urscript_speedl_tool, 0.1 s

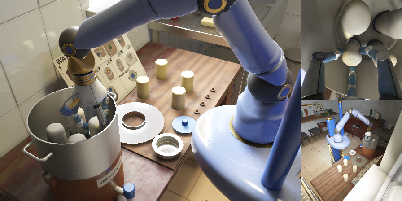R -158 559 607, 7 100 -1, -55 5 84, 45, tips 0 -30 147, 28 14 147, -25 17 146. Base. Camera 805, -1 62 79, 100 1 0

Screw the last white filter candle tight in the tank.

speedl(in_tool([0.002, -0.005, -0.022, 0.01, 0.01, -0.41]), a=5)
rq_move(171)
set_thumb([0.000, 0.000, 0.000])
set_index([0.009, 0.011, 0.002])
set_middle([-0.013, 0.007, 0.001])
set_base([0.000, 0.000, 0.00])
